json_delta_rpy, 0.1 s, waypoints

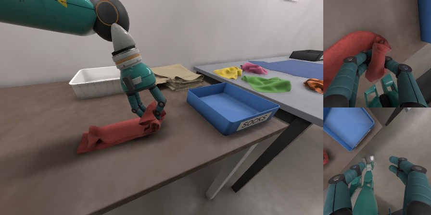R 415 -317 281, 1 1 -100, -20 -98 -1, 56, tips 0 -37 146, 12 36 147, -12 36 147. L 436 70 56, -4 -33 -94, -10 -94 33, 2, tips 0 10 146, 12 -9 147, -12 -8 147. Base. Head 8 35. Camera 195 12 258, 81 11 -57, 14 -99 0

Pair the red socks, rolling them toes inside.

{"right": {"position": {"x": 0.0, "y": 0.5, "z": -0.4}, "rotation": {"roll": 0.0, "pitch": 0.0, "yaw": -0.9}, "thumb": {"thumb_x": 0.0, "thumb_y": -0.3, "thumb_z": 0.0}, "index": {"index_x": 0.0, "index_y": -0.3, "index_z": 0.1}, "middle": {"middle_x": 0.0, "middle_y": -0.3, "middle_z": 0.1}}, "left": {"position": {"x": -1.0, "y": -4.4, "z": 0.2}, "rotation": {"roll": 5.1, "pitch": -0.8, "yaw": -1.0}, "grip": 0.00, "thumb": {"thumb_x": 0.0, "thumb_y": -24.7, "thumb_z": -13.8}, "index": {"index_x": 0.0, "index_y": 20.3, "index_z": -10.0}, "middle": {"middle_x": 0.0, "middle_y": 19.1, "middle_z": -10.0}}, "base": {"forward": -0.1, "left": 0.4, "turn_left": 0.0}, "head": {"pan": -0.3, "tilt": -0.7}}
